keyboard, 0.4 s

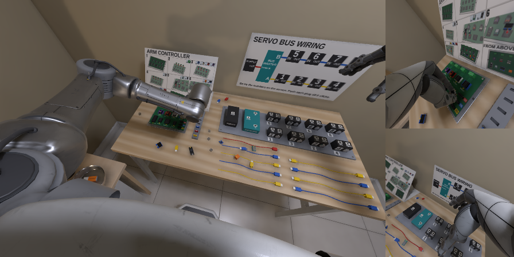R 484 259 349, -30 95 2, 8 0 100, 104, tips 9 -10 133, 25 112 135, 6 113 135, -11 113 131. L -59 566 488, -2 100 2, 83 3 -56, 3, tips 16 -36 135, 18 -62 136, 7 -48 68, -11 -46 61. Base. Head 14 54. Camera 647, 0 82 58, 100 0 0

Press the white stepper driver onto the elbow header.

L> a43 f15 w49 q17 x3
